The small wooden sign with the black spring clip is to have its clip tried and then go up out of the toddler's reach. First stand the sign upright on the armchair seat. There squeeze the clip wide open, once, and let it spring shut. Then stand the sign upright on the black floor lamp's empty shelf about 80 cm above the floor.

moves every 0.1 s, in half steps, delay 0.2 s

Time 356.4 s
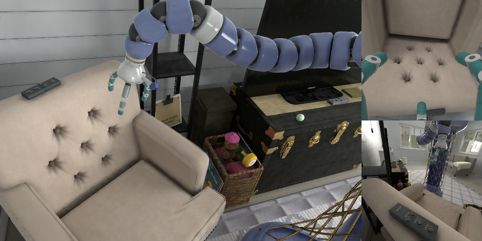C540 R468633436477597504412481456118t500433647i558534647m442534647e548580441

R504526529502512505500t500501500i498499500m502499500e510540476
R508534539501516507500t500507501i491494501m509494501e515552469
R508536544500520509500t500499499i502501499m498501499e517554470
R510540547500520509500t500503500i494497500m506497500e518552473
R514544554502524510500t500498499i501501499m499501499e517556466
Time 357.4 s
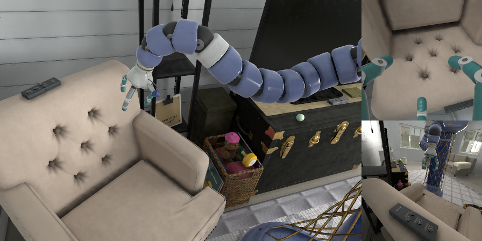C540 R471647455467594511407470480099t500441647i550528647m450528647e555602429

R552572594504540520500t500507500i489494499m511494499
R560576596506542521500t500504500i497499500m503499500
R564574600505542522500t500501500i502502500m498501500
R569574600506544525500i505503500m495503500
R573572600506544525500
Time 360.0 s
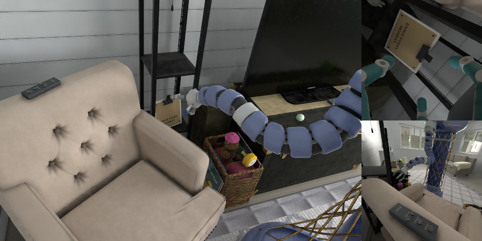C540 R523698530455563564464422551096t500444647i548528647m452528647e593658432

R442570605495500497500
R447568599
R452562594494498499500
R458560582
R461556570496498500500
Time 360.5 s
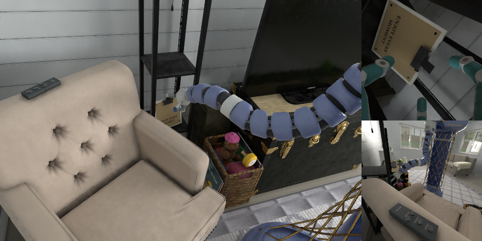C540 R511711550458565563463424553096t500444647i548528647m452528647e587662460

R467558553
R473554542496498500500t500502500i499499500m501499500
R481544529493498496500t500504500i496497500m505497500
R492534512487498494500t500513499i484490499m516490499
R503522495485498490500t500504500i496498500m504498500
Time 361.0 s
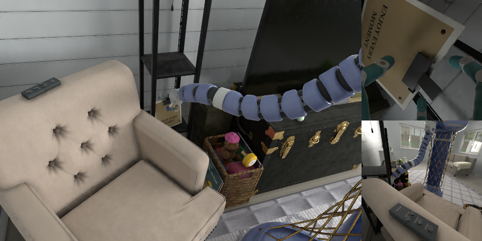C540 R504722563458566562462425554094t500445647i548528647m452528647e584661480

R511512483485498490500t500501500i498499500m502499500
R513506478487500491500t500510499i489494498m511493498
R516506477487500491500t500519497i478487495m522487495
R515506474488500492500t500526493i470482489m530482489
R517508475487500491500t500498501i502501502m498501502
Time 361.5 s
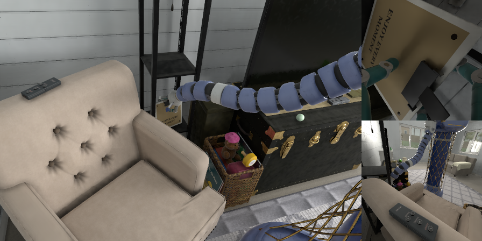C540 R505727562462574556458432560066t500457646i535520646m465520646e583658482

R516508477488500492500t500498502i507503504m493503504
R512508479488500492500t500500501i507503504m493502504
R512508479488500492500t500507499i496497499m504497499
R512508479488500492500t500508499i493496498m507496498
R511508481488500492500t500507499i492495498m508496498e497478512
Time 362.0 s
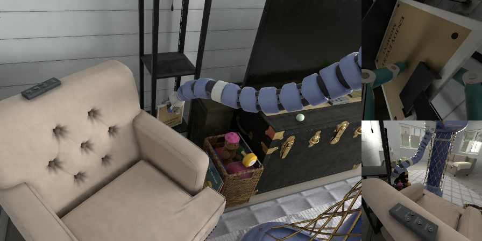C540 R508728557466580549454440566048t500465646i526515646m473515646e583656482

R513508482488500492500t500507499i493496498m507496498
R513506482488500492500t500502502i502501503m498501503
R512504479488500492500t500499502i505503503m495502503
R511504483488500492500t500510497i488493495m512493495
R510504485490500493500t500524489i471483482m529483482
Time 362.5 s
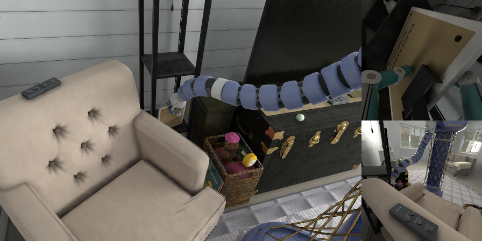C540 R511730553470586542451448570032t500474646i520511645m480512645e582653483

Rt500524487i470483480m530483480
R505502494t500515493i484490491m516490491
Rt500510496i495494498m505494498
Rt500512495i493493496m507493496
Rt500522488i482486485m518486485
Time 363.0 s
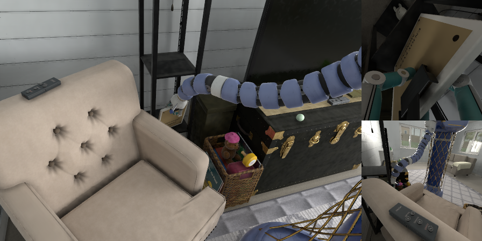C540 R512731551473589538449454573008t500481644i506507640m494507640e582652484

Rt500526484i477484479m523484479
Rt500528483i476483478m524483478
hold
Ri475482478m524482478
hold
hold
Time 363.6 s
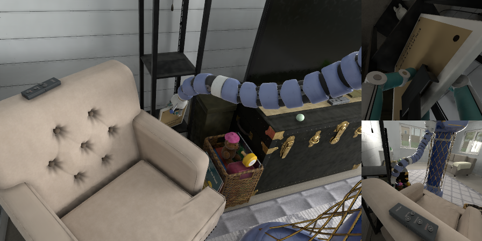C540 R513730551473589538449454573008t500482644i506507641m495507641e582652484

R501502498
R498500495502508501500
R495496491505518503500
R491492482509530504500
R489484472513536504500i475482476m524482476
R494470457517532506500
R503456444520524510500
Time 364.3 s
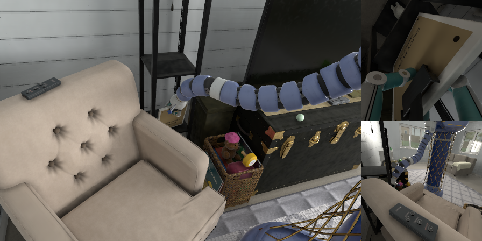C540 R512730549476587543458451576007t500482644i505507642m495507641e581653481

R517448433523516511500
R530446421524508510500
R534440416527504509500
R541434411527500509500
R546422407529498510500
